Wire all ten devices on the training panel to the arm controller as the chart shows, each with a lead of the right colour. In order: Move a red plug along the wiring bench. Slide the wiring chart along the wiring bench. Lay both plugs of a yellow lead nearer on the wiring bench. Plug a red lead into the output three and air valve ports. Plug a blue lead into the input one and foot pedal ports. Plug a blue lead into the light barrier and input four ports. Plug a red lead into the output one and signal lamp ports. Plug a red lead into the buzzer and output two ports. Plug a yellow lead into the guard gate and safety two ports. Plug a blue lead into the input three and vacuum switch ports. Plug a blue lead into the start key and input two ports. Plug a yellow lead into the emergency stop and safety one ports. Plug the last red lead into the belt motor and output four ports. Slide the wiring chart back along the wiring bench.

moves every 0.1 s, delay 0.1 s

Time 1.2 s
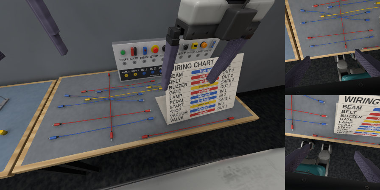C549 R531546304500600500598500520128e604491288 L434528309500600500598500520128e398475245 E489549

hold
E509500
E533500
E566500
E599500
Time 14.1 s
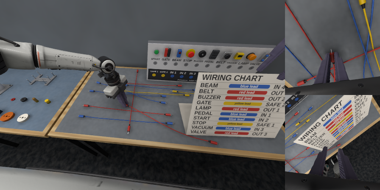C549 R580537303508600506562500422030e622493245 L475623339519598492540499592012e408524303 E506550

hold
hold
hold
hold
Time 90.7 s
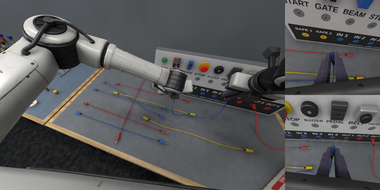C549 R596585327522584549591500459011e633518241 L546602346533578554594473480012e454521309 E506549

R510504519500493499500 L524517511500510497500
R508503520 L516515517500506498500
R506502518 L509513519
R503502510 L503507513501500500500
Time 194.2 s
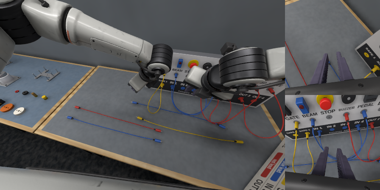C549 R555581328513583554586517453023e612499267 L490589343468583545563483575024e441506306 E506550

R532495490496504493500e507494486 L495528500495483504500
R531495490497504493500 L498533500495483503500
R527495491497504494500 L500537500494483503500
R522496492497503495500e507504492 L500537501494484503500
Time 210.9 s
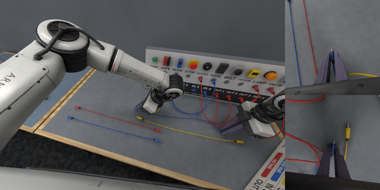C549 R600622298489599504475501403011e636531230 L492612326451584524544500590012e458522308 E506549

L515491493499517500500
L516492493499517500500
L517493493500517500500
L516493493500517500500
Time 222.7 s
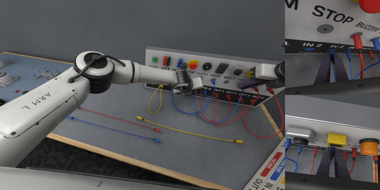C549 R623586342513587548597500474011e635521238 L577610354560570539580443479012e470538305 E506550

R502500511 L498501515
R502500511 L498501516
hold
R501500507 L498501510
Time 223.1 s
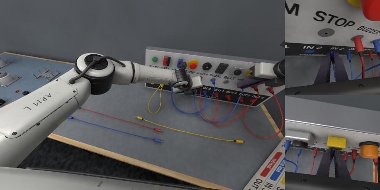C549 R624586343513587548597500475011e634521239 L577610355561570538579443478012e470539305 E506550

R501500505 L499501508
R501500504 L500500506
R501500503 L500500504
R500500502 L501500502
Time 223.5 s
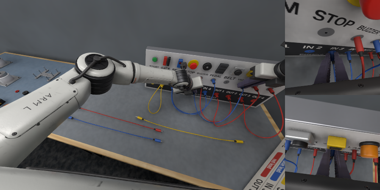C549 R624586343513586548597500475011e634521238 L577610355560570539579443479012e470538304 E506550

hold
L500500502501500500500
hold
hold
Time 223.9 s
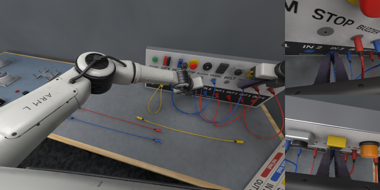C549 R624586342513586549597500475011e634522237 L577610355560569540580444479012e470538304 E506550

R500500502501500500512 L500500502500500500512
hold
hold
hold
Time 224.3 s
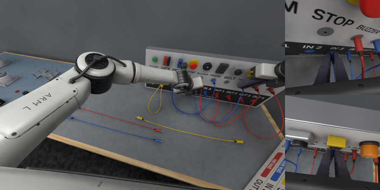C549 R624586343513586549597500475011e634522237 L577610355560570540580444479012e470538304 E506549

hold
hold
R500498498 L498498498
R497490489500501500500 L489488489
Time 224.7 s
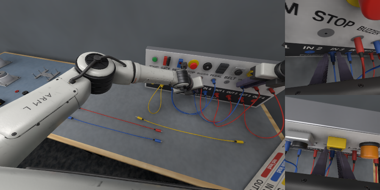C549 R624586343513586550597500475023e634522237 L577609355560569540580444479024e470538304 E506550

R493484482500503500500 L479477481501499500500
R488486478500509500500 L471468479501497501500
R486491480500513500500 L468463479500496502500
R486496482500515500500 L467461480499495502500
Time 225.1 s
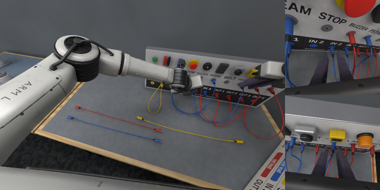C549 R621581336516586549595500469023e635523233 L569601349559569542580444480024e461528308 E506549

R486498483500515500500 L467462480500495502500
R486499484500515500500e497490508 L464464480500494503500
R485499484500515500500 L461469482500493503500e473467494
R484499484500515499500 L454484486499491504500
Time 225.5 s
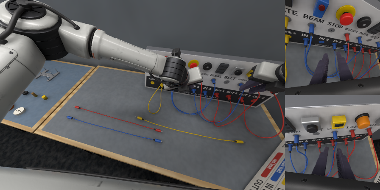C549 R615580329527585545585500448023e635520234 L555584340553570547583446486024e447513308 E506549

R483500484500515500500 L447499489499489505500
R481502485500515500500 L444508492499487505500
R479503485500515500500 L443511493499487506500
R475505485500515500500 L442512493499487506500e476493495
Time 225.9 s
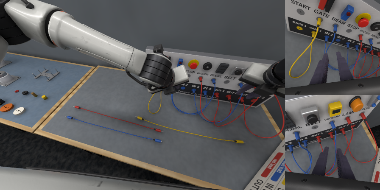C549 R607579322537585538571500430023e632516241 L533581335542573554587451499024e435506306 E506550

R472508485500515500500 L442512493499487506500e477494495
R467510485500515500500 L443512493499487506500e477496495
R463512486500515500500 L443513494499486506500e477497495
R461514487500514500500 L442513493498486506500e477500494
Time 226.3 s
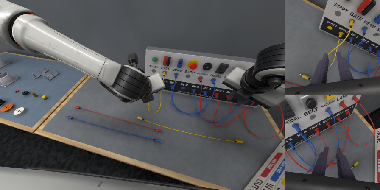C549 R595583315545584529554500416023e625510255 L509586331525576559589458516024e424504304 E506549

R461514487500514501500 L442512493498486506500e476501493
R461513487500514501500 L442512493498485506500e477501493
R461514486500514500500 L442512493497484506500e478502492
R461514487500514500500 L442512493496483506500e478501491
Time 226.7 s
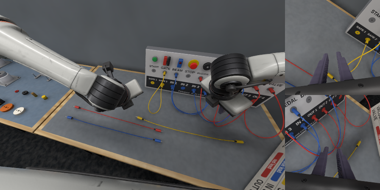C549 R578588309550584519535500406023e611507273 L484591328507579561587465536024e413505301 E506550

R461514487500513500500 L443513493496482506500
R461513486500512500500 L445512493495482505500
R461514486500512501500 L447511493495482505500
R461514486500512501500 L448510494495482505500
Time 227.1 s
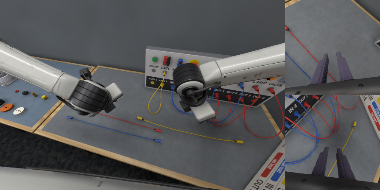C549 R561594303554584509515500401023e593510287 L459597325486582555577474559024e403506296 E506549

R461514486500512500500 L450510494494483505500e475516488
R460514486500511500500e457503513 L450510494494483505500e471525486
R460514487500511500500e456499509 L448511494495482505500e472524484
R460514487500511501500e460506507 L448511494495482505500
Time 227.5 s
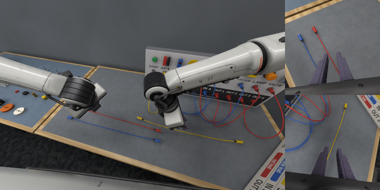C549 R543601297555583499497500400023e575514295 L437601323467585541560485579024e390514290 E506549

R461515486500511501500 L449511494495483505500
R462516486500510501500 L450512494495483505500e482515483
R465517488500509500500 L451514494495483505500e483518484
R473518491500506500500 L460518495496487504500e489516489
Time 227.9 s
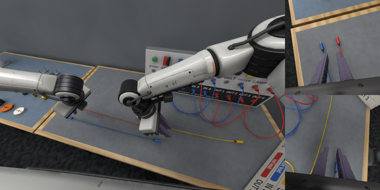C549 R526607291554583490481500402023e558519297 L414606320453585524538495593024e380520282 E506549

R483517494 L473518497498492502500e493515492
R492510497500501501500 L487511498
hold
R500500500 L500500500
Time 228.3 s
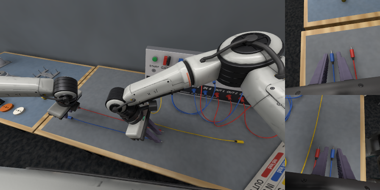C549 R518613288554583486475500403023e549525297 L402613318447584513524500597024e376526278 E506550

L501500501500500501500
hold
hold
R500509499 L499509498500500499500
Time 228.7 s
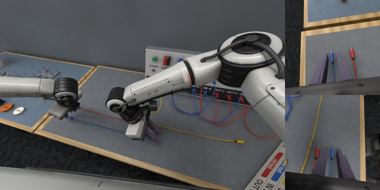C549 R518613288553583486475500403023e550525297 L402613318447583514525500597024e377526278 E506549

R500518498500499501500 L498518497e497511498
R500520499 L498521498e498514500
R500517500 L499517500e501511502
R499510500 L500510500
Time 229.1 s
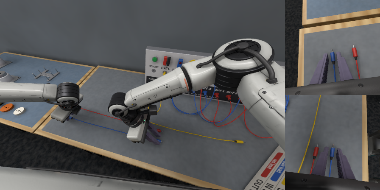C549 R518620288553584486475500403023e549529298 L401620318447584513524500597024e376530278 E506550

R500504500 L500503500
hold
R500501500500500500477 L500500500500500500476
hold
hold
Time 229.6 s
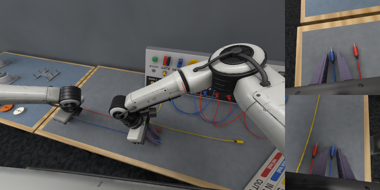C549 R518622288553584486475500403023e548530298 L401622318447584514525500597024e377531279 E506549

hold
hold
hold
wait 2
R499485501500496500500 L502484500500503500500
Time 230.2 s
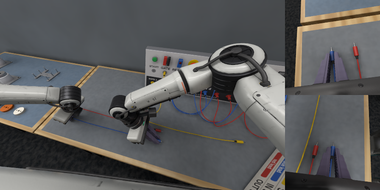C549 R518622288553584487475500403011e548530298 L401622318447584514525500597011e377531279 E506549

R496469502500493500500 L505466500500505500500
R494456503500491500500 L508453499500506499500
R494450504500490499500 L509448499499508500500
R495448506500488499500 L512447501499510501500
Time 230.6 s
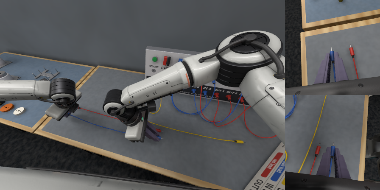C549 R516610289553584492484500401011e548523297 L403609318449584517531499595011e374527275 E506549

R499450509500486499500e501463492 L518449504500511501500e503480500
R506461514500484500500e505462490 L528456508500513501500
R512475518499483500500e510465489 L539465512500516501500
R518489523499482499500e514474491 L547477515499519500500
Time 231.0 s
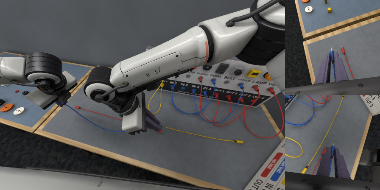C549 R516590293554584504505501400011e550507294 L412587319452584526547499588011e375520274 E506550

R523498525500482499500e520484495 L550486518499519500500
R524505526501482500500 L551491519500519500500
R525508526500482500500 L553493518500519499500
R525509526500482500500 L553493518500520499500
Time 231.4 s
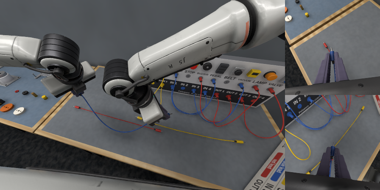C549 R526588305551584520535500406011e561500291 L436579327462584539572501569011e390511289 E506549

R525508526500482500500 L552493518500520499500
R525508526500482500500 L553493517501519499500e529491517
R525509526500482500500e537507496 L554493517501519499500e530491515
R524509526501482500500e538508494 L553493517500520499500e529494513
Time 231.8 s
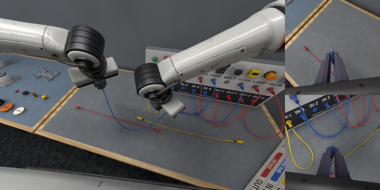C549 R536592315545584531557500418011e572500290 L456577334473584547587501548011e400508296 E506549

R524510526500482500500 L553494517500520499500
R522510526500482500500 L552496517501519499500
R521511526500482500500 L551499518501519499500
R520513526500481500500 L549505520500520500500
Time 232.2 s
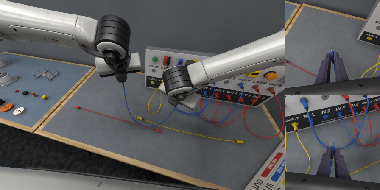C549 R546596326535584542577500436011e588503287 L479574341488584553598501521011e413506301 E506549

R518514527501482500500 L547511522500520500500
R517515528501482500500 L546517523500519499500
R515515528500483500500e528520489 L543521524501518499500
R513515526500486500500e524521491 L535520524501516499500
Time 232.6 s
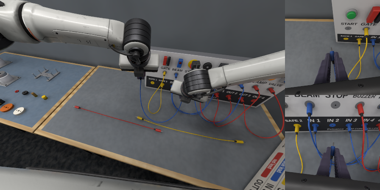C549 R554602338522584550592500460011e600508282 L500578351503584553600501492011e424511306 E506550

R512514525500490500500e515519495 L527516524501512499500
R509513523 L517511525500506499500
R506511521 L509506524
R503506513501500500500 L503503515
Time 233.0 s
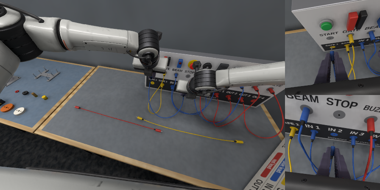C549 R560609349514584552597500474011e607516280 L513585361513584552597501475011e432517309 E506549

hold
L499500500501500500500
hold
hold
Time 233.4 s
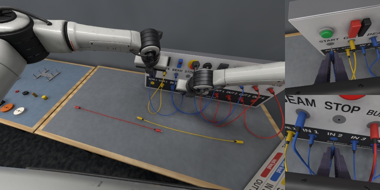C549 R560610352514584553597500475011e606518281 L514586365514584553597500474011e433518309 E506549

L499500501
R500499502 L500499502
R500499505 L500500504
R500499506 L501500506
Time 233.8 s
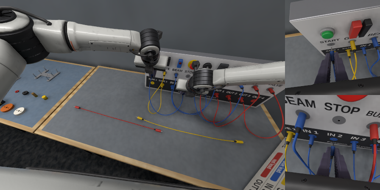C549 R560610353514584553597500474011e606518281 L514586366514584553597500474011e433518309 E506549

R501500505 L501500506
R501500505 L502500505
R501500505 L502500505
R501500505 L501500505
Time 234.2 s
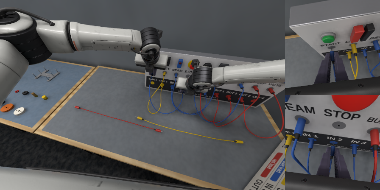C549 R561610355514584553597500474011e605518282 L514586368514584553597500474011e434519309 E506550

R501500506 L501500506
R502500507 L501500508
R503500508 L501500509
R503500509 L501500509
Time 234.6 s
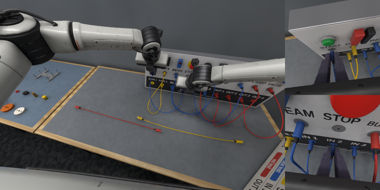C549 R561610357514584552597500474011e605518282 L515586370514584552597500474011e436519310 E506550

R504500509 L501500511
R504500511 L501500512
R504500511502500500500 L500500512
hold
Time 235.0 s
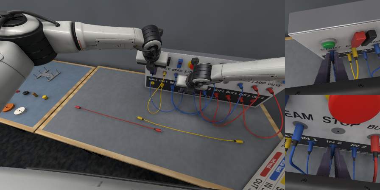C549 R562610359514585552597500475011e605518283 L515586372514585551597500474011e437520310 E506549

R502500505 L500500506
R501500502 L500500504
R500500501 L500500502
hold
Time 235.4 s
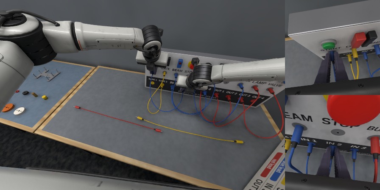C549 R562610359514584553597500475011e605518282 L515586371513584552597500474011e437520310 E506550

hold
R500500501500500500513 L500500502500500500513
hold
hold
hold
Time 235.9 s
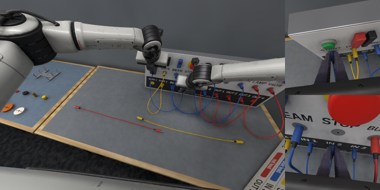C549 R562610358514584552597500475011e605518282 L515586371513585552597500474011e436520310 E506550

hold
hold
R499495493 L499498498
R497483481500503500500 L498493494
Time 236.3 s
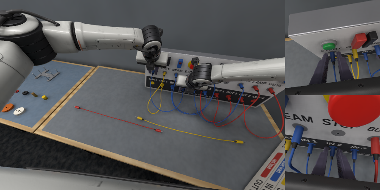C549 R562610359514584553597500475024e605518282 L515586371513584552597500474024e436520310 E506550

R497474470500507500500 L497488488501499500497
R499474463500513500497 L495487482501497500500
R503477461500518500500e498483495 L494489479500492500500
R506480462499520500500e495483497 L493492475499486500500
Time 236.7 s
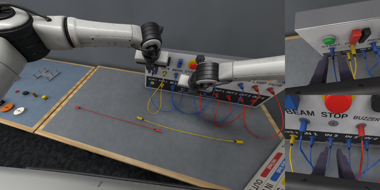C549 R561601347519584551594501465024e607513279 L514582366512584553597500476024e434517309 E506549

R509485464499520500500 L493496471499483500500
R514490465499520499500 L493497471500481500500
R519496467499520499500 L492500473500481501500
R524502470500520500500 L492503475500481501500
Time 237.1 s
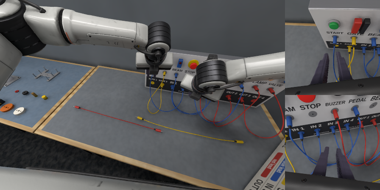C549 R565594331533584544579501439021e607507277 L511579355500584555600500500021e437512308 E506549

R528507470500520500500 L492507476500481500500
R531511471499520500500 L493510477499481500500
R532512472499520499500 L493514478499481500500
R532512472499520499500 L493518480500481501500
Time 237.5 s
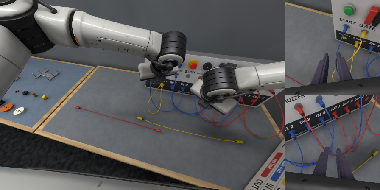C549 R576596318544584532558501418021e611509274 L507582344485584552596500529021e444512308 E506549

R532512472500519500500e514506487 L493520482500481501500e518507499
R532512472500519500500 L493522482500481500500
R532511473500519500500 L492522482500481500500
R532512472499519500500 L492522482500482500500
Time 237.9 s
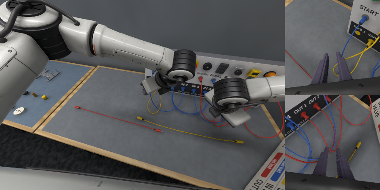C549 R590601306551584518532501405021e618512268 L504590336470584546584500555021e452516308 E506550

R532512472499519500500e520519477 L493522483500482500500e513512499
R532513472500520499500e520521475 L493522482500481500500e515506498
R530516474500518499500 L492522482500481500500e513507498
R525520479500513500500e513519478 L492524481500481500500
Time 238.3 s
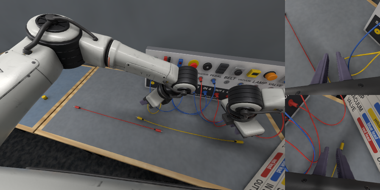C549 R604607294554584502503500400021e627520257 L501600328458583536565500576021e458521308 E506550

R517518485500508500500e510517483 L492525481499483500500
R509510493e504511492 L492525481499487500500
R502502499e501504498 L493519485500491500500
Re500501500 L496510492
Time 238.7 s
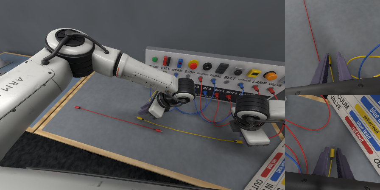C549 R612613287554584494489500401021e631526250 L497612319450584523542500591021e461528308 E506549

hold
hold
hold
R500509499 L501510499500499499500
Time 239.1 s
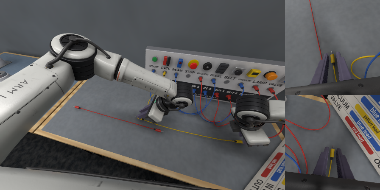C549 R612613287554584494489500401021e631526250 L496613318450583522541500591021e461529307 E506549

R500519499 L501519498500498499500
R500521499e498514505 L501521499
R500517500 L501517500
R500509500500500500500 L500510500
